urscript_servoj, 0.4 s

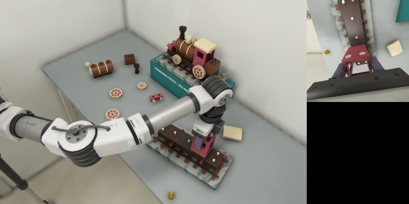R joints 66 97 -85 56 -87 98 -117, 765 -402 141, 0 0 -100, 95 30 0, 58. Torso joints 604. Base. Camera 372 -666 813, 39 55 -74, 81 -58 0
servoj([1.1432, 1.6969, -1.4865, 0.9744, -1.5141, 1.7132, -2.0397])
rq_move(121)
set_torso([0.604])
set_base([0.000, 0.000, 0.0000])

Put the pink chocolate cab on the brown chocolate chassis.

servoj([1.1091, 1.6932, -1.4940, 0.9201, -1.5204, 1.7081, -2.0612])
rq_move(144)
set_base([0.000, 0.000, -0.0002])
